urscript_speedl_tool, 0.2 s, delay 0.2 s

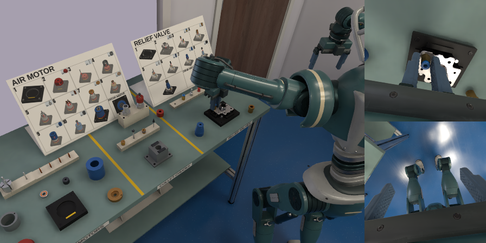R 623 678 1052, 0 100 0, 99 0 11, 110. L 187 865 993, 0 100 0, 73 0 69, 19. Base. Camera 920, 4 70 72, 100 -5 0

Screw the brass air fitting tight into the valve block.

speedl(in_tool([0.000, 0.000, 0.000, 0.00, 0.00, 0.00]), a=5) # right
rq_move(0) # right
speedl(in_tool([0.000, 0.000, 0.000, 0.00, 0.00, -2.01]), a=5) # left
rq_move(210) # left
set_base([0.000, 0.000, 0.00])
